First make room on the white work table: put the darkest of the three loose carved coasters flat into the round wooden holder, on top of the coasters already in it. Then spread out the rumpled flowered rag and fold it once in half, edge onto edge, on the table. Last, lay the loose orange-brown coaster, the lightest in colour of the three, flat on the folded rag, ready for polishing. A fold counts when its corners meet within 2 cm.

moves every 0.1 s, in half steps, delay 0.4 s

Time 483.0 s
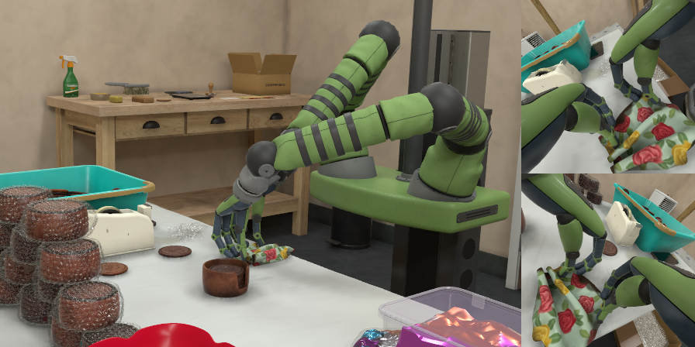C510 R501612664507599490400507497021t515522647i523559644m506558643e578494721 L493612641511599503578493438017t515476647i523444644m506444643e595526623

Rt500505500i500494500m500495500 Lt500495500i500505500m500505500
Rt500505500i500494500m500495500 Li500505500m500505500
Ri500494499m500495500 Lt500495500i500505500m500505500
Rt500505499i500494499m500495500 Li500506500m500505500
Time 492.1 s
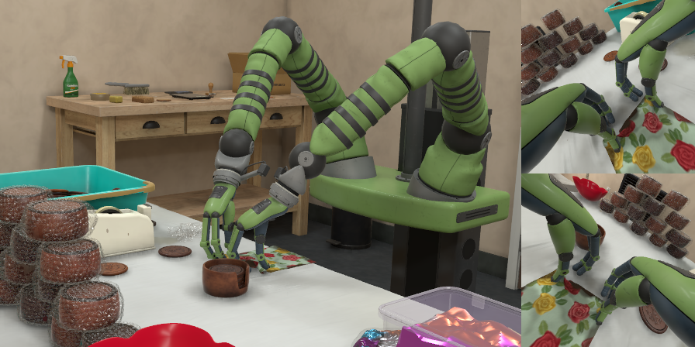C510 R486612642514599499445507416034t515515647i523565644m506563643e516493732 L502613622502599514592493539034t515485646i523435644m506437642e599496635

R489502495t500503500 L491500492t499500500
R487496494t500504499m500506502 L491496492t499498500m501495503
R489488495t500504499 L491488492
R492470497502500501500t500503500m500505502 L494470494t500497500
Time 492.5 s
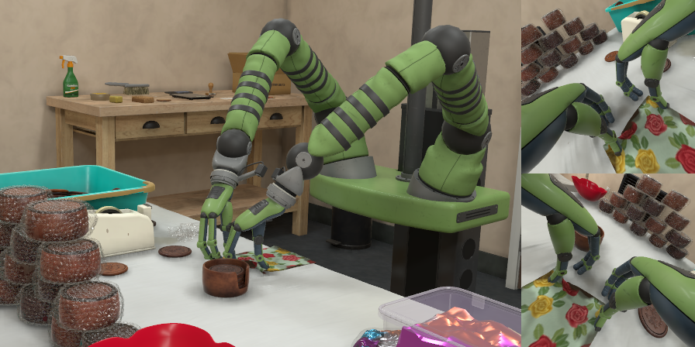C510 R484612640514599499445507416039t515511647i523566644m506563643e515494732 L501613621501599514592493539037t515488646i523435644m506437642e598497634

R500452504 L503452499498500499500t501497500
R516444520502498504500m500499500 L522444514497500498500m499501499
R536450537m500497499 L542450531m499502498
R556466554 L560466547497500498500
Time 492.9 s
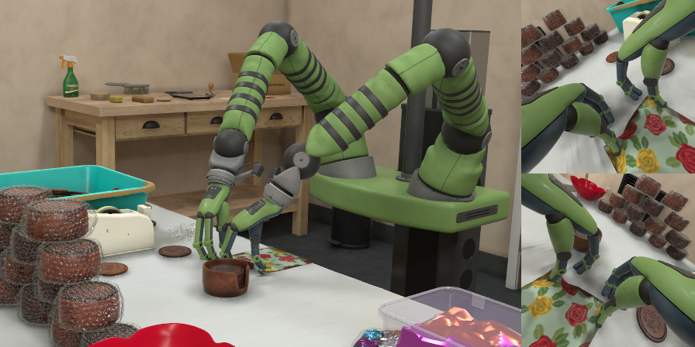C510 R482612639514599499445507416034t515517647i523566644m506568644e514495732 L499612619501599514592493539037t514486646i523435644m507433645e599499633

R565480562502500501500m500498499 L571478557m500501499e526430545
R565488562502500501500 L569488556m500501500e519436548
R556492554 L561492550498500499500e514446545
R537496538502500501500 L542496534
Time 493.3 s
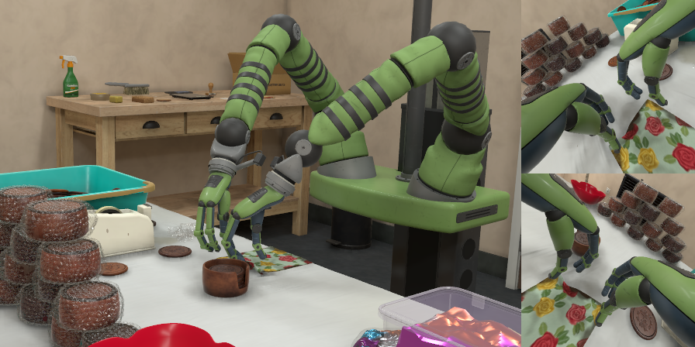C510 R485604642512599500446507416035t515517647i523566644m506567644e518487736 L503604621502599512592493539034t515483647i523434644m506433644e603491637

hold
hold
R504498505
R502498504
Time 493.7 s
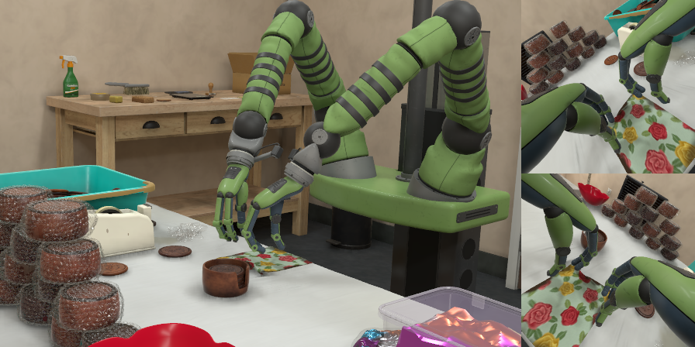C510 R494602651512599500446507416034t515517647i523566644m506566643e526480738 L513602629502599511592494539034t515483647i523434644m506435643e606481644

hold
R502500501t500501500i500498500m500498500 L502500504t500499500i500502500m500502500
R506514499t500504501m500499500 L504514500500498500500t500496501m500501500
R509528496500502500500t500501500m500498500 L508530498500496500500t500499500m500502500
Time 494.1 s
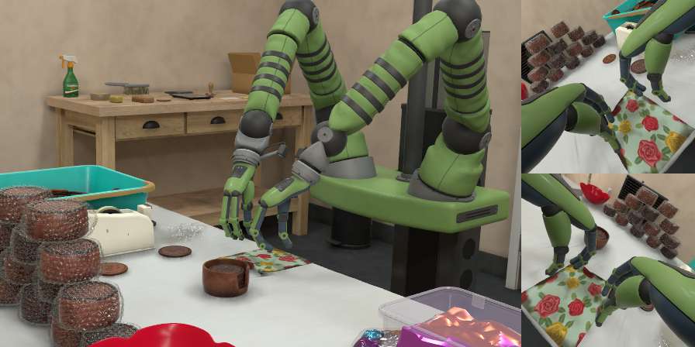C510 R496603653511599501446507416034t515517647i523566644m506566643e527479738 L515602630503599511592493539033t515483647i523434644m506435643e606480645

R510540495t500504501i500498500 L511542498t500496500i500502499e432490547
R509542496t500499499i500499500 L513544499t500501499i501500500e406486573
R506540499 L508538498t500501500e403488578
R502536501i500501500 L506532499498498499500i500499501e415498567
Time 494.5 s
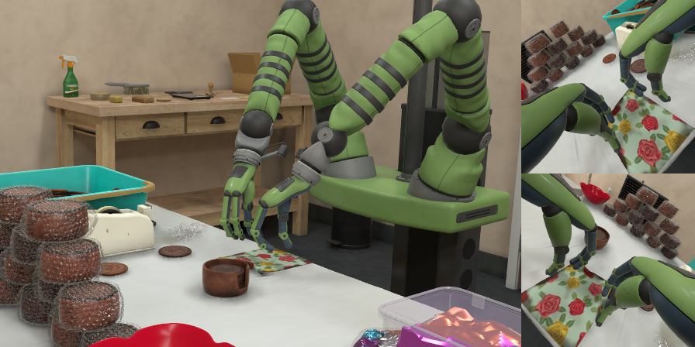C510 R496604652511599501446507416030t515519647i523564644m506565643e528480737 L515603630503599511592493540030t515481647i523436644m506436643e604480646

R502526501 L503522499e442502544
Le466504524
hold
Lm500499501
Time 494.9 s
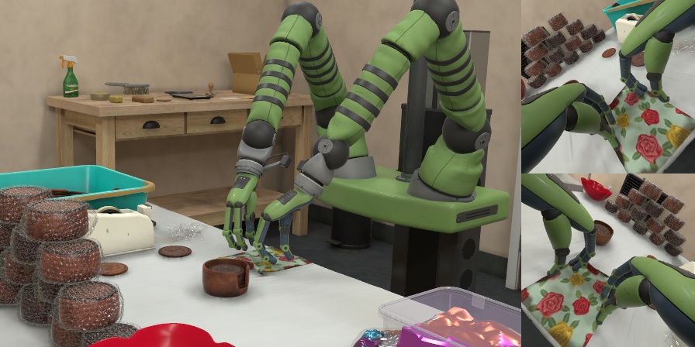C510 R498611651512599501445507417029t515520647i523563644m506564643e529484733 L517611629503599511591493541030t515481647i524436644m506437643e591478657

hold
Rt499498500m500501501 L502502501500500500500m500498501
hold
Rt499498500
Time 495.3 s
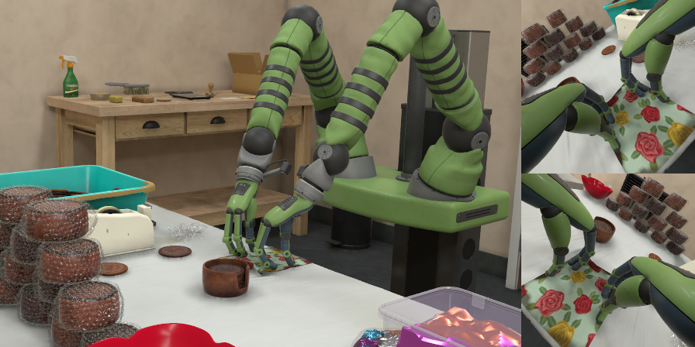C510 R498612651511599501445507417029t515520647i523563644m506563643e529485732 L517612629503599511591493541030t515482647i523437644m506438643e587478660

Rt500498500m501501502 Lt499499500
Rt500501500i500499500m500500501 Li500502500m500500501
Rt500505500i500496500m500496501 Lt500495500i500505500m500504501
Li500505500
Rt500505500i500496500m500496501 Li500505500m500504501
Rt500505500i500495500m500496500 Lt500495500i500505500m500505500
Rt500505500m500496500 Lt500495500i500505500m500505500
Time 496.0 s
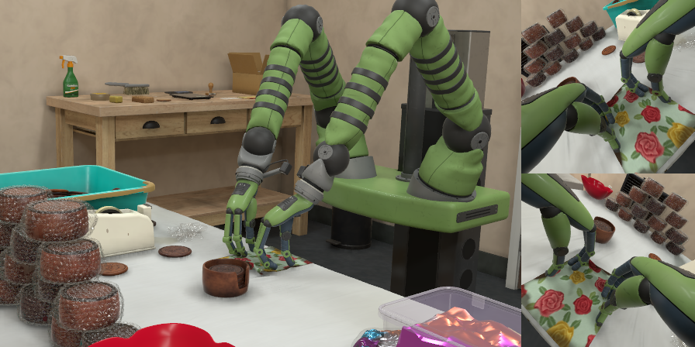C510 R498612651511599501445507417026t515520647i523561644m506560643e529485732 L517612629502599511591493541025t515480647i523440644m506440643e587478660

Rt500505500i500495500m500496500 Li500505500m500505500
Rt500505500i500495500m500496501 Lt500495500i500505500m500505500
Rt500505500i500495500m500496501 Lt500495500i500505500m500505500
Rt500505500i500495500m500496500 Lt500495500i500506500m500505500
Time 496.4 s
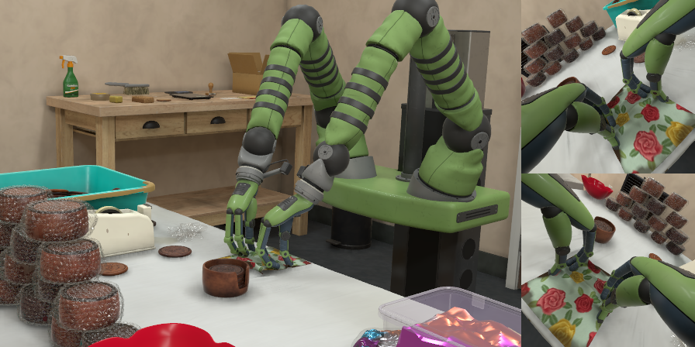C510 R498612651511599501445507417017t515523646i523556644m506555643e529485732 L517612629502599511591493541015t515477647i523446644m506446643e587478660

Rt500505500i500495500m500495500 Lt500495500i500506500m500505500
Rt500505500i500495500m500495500 Lt500495500i500506500m500505500
Ri500495500m500495500 Lt500495500i500506500m500505500
Rt500505500i500495500m500495500 Lt500495500m500505500
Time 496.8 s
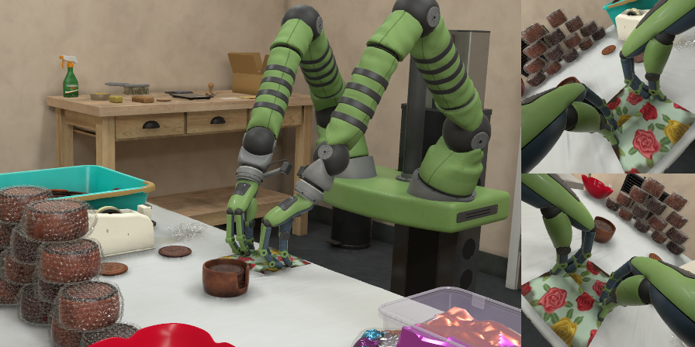C510 R498612651511599501445507417008t514526646i523550644m506550644e529485732 L517612629503599511591493541007t515474646i523452644m506452644e587478660

Ri500495500m500495500
Rt500505500i500496500 Lt500495500
Rt501505500i499497499m500499499 Lt500497500i499503498
Rt501511500i498494497m500497498 Lt501491500i498506497m500502498
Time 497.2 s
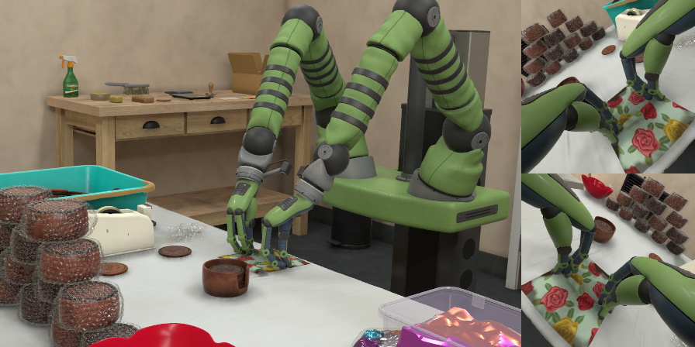C510 R498612651512599501445507417001t514528646i523544644m506544644e529485732 L517612629503599511591493541000t515472646i523458645m506458644e587478660

Rt501517499i497491495m500496497 Lt501485499i497509495m500504497
Rt501518499m500495497 Lt501483499
hold
Lm499505498
hold
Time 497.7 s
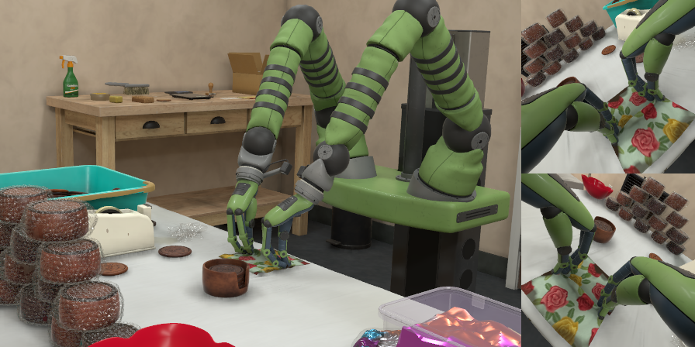C510 R498612651512599501445507417000t515528646i523542644m506542644e529485732 L517612629503599511591493541000t515472646i523460644m506459644e587478660

R499490502 L501492503
R499476502 L502476501
R501462503 L502462501m500505497e533484493
R501444503 L502444501e516470527
R502430504 L501430503e492460568
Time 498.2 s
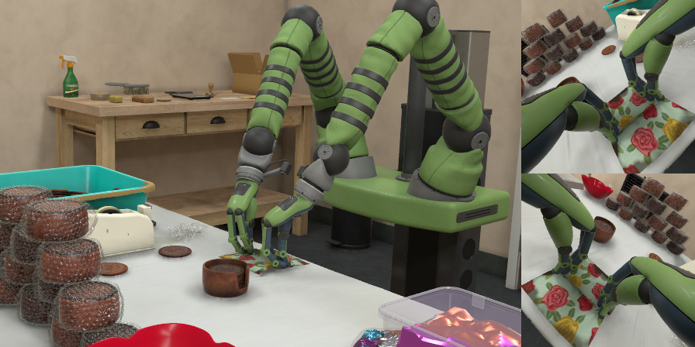C510 R498612651512599501445507417000t515529646i524541644m507542644e529485732 L517612629503599511591493541000t514471646i523460643m506459644e587478660

R506416509 L508418510
R518412516 L520410517
R538422534 L540422535498502499500
R561446553501500503500 L562444551
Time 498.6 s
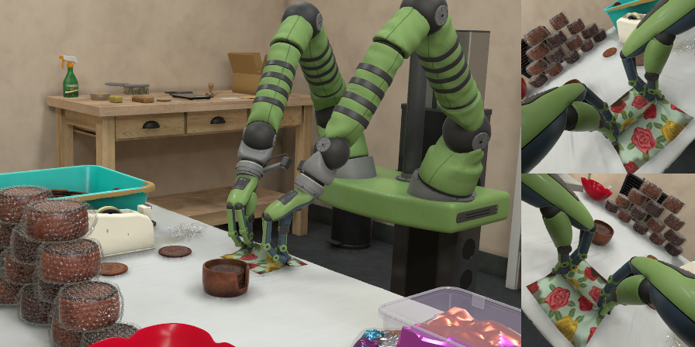C510 R498607651511599501445507417000t515529646i524542644m507543644e529481736 L517607629502599511591493541000t514470646i523460643m506459644e591474662

R569470560 L569472560
R562488551 L562490551498502499500
R545498541502500501500 L546500539
R535502531 L535504531
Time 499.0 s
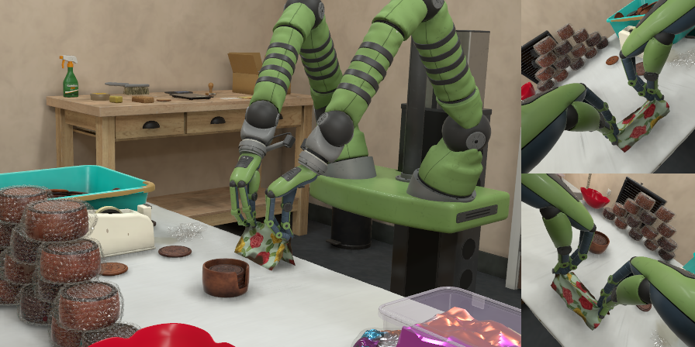C510 R502593655511599501445507417000t514529646i524542644m507543644e534472744 L521593633502599510591494541000t514470646i523460643m506459644e595466673

R531504529 L531506529
R531504526 L531506529501502498500e528496489
R531504526502498501500 L532504528e512490510
R535504531 L536506532
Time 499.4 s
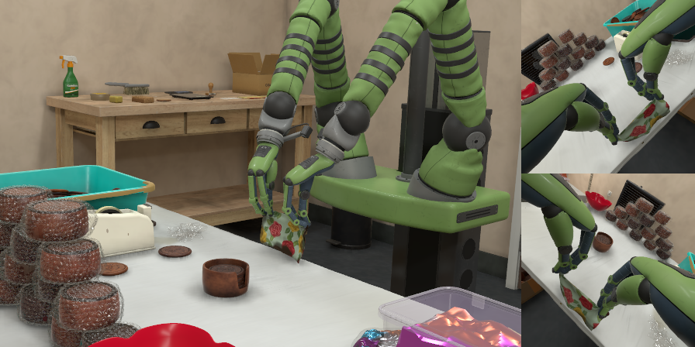C510 R511592662510599501445507417000t514529646i524542644m507543644e542468747 L530592640503600509591494540000t514470646i523460643m506459644e606462672

R539504536 L539506536498502499500
R533504530 L531504529
R522502518 L519502519
hold
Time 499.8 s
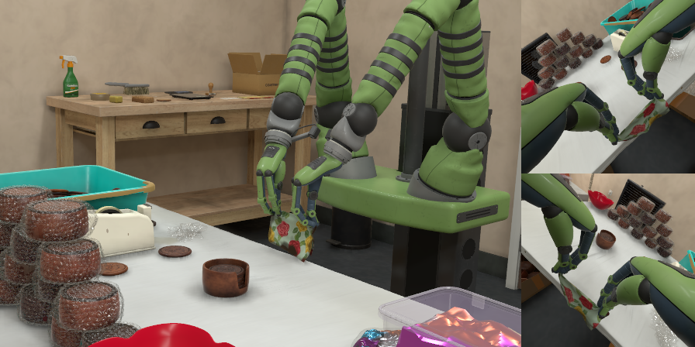C510 R515593666510600502446507416000t514529646i524542644m507543644e547466748 L535593644504599510592493539000t514470646i523460643m506459644e610461672

hold
hold
hold
hold
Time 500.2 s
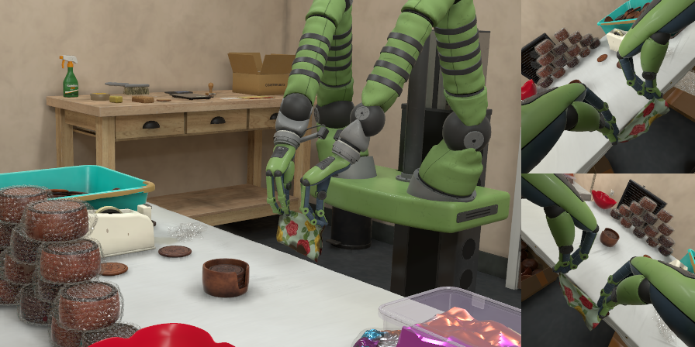C510 R519594670510600502446507416000t514529646i524542644m507543644e551465749 L538594647504600509592493539000t514470646i523460643m506459644e608459677

hold
hold
hold
hold
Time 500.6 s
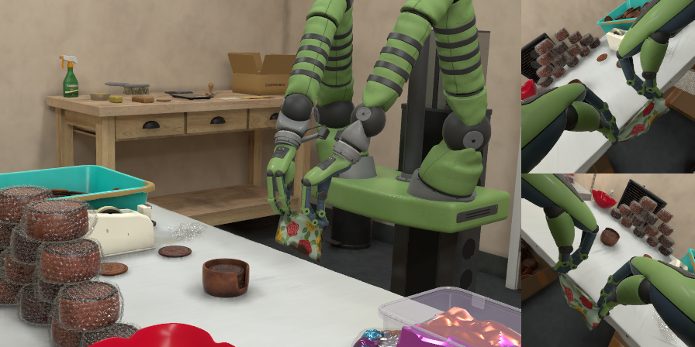C510 R519594670510600502446507416000t514529646i524542644m507543644e551465749 L539594647504599509592493539000t514470646i523460643m506459644e608459677

hold
hold
hold
hold
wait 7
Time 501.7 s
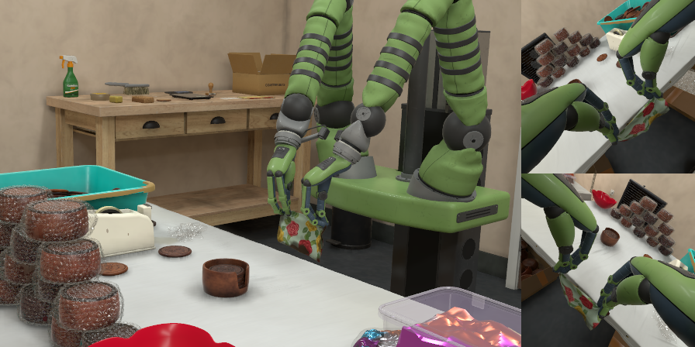C510 R519594670510600502446507416000t514529646i524542644m507543644e551465749 L539594647504599509592493539000t514470646i523460643m506459644e608459677

hold
hold
hold
hold
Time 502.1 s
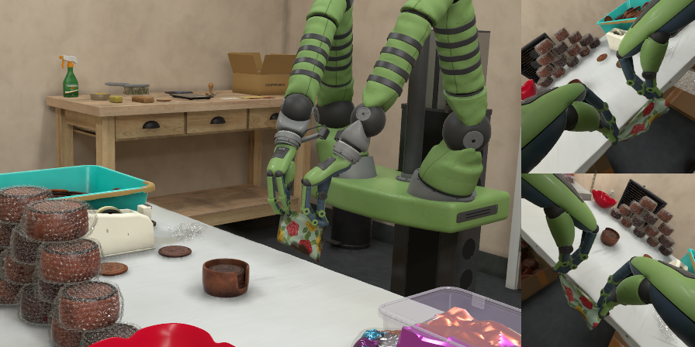C510 R519594670510600502446507416000t514529646i524542644m507543644e551465749 L539594647504599509592493539000t514470646i523460643m506459644e608459677

hold
hold
hold
hold
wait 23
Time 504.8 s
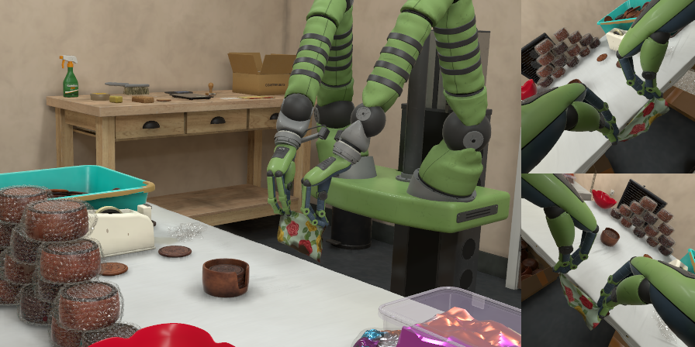C510 R519594670510600502446507416000t514529646i524542644m507543644e551465749 L539594647504599509592493539000t514470646i523460643m506459644e608459677

hold
hold
hold
hold
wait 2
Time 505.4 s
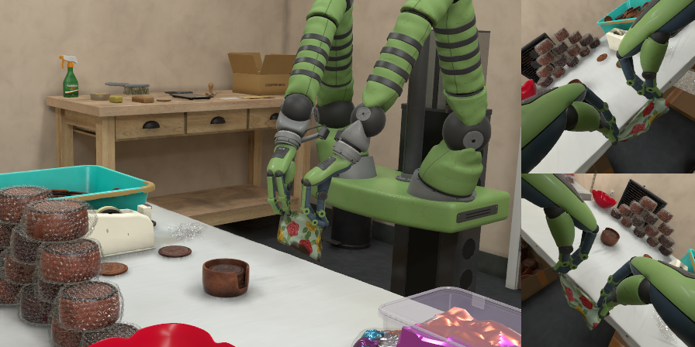C510 R519594670510600502446507416000t514529646i524542644m507543644e551465749 L539594647504599509592493539000t514470646i523460643m506459644e608459677

R501520503 L501520503
R501544503 L501544503
R501570503 L500568500
R496580500 L496578495499500502500
R484574488 L484572485
R468558475 L468558472
R453538463 L454538461
R445520456 L446522454
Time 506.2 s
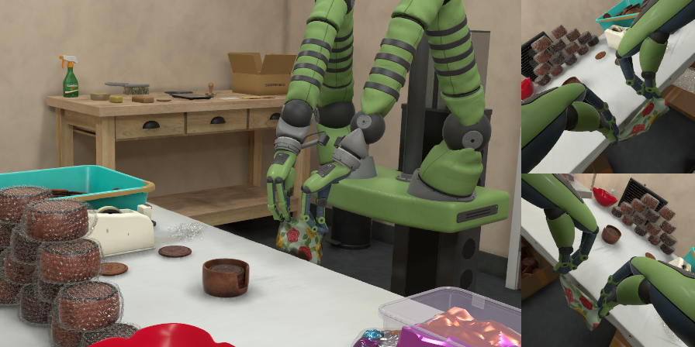C510 R519601670510599502446507416000t514529646i524542644m507543644e551469742 L538601648504599510592492539000t514470646i523460643m506459644e595463681

R443510452 L443510452e480530461
R441504451 L441504451
R442502454 L443500452
R442502454 L445500453
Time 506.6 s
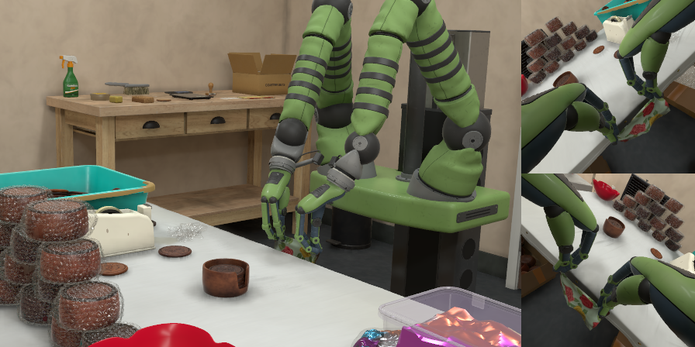C510 R515610666510599503446508416000t514529646i524542644m507543644e545476735 L533610643504599509592493539000t514470646i523460643m506459644e585470678

R445502456 L446500454
R447500457 L447500457
R449500461 L450500459
R456500465 L455498462
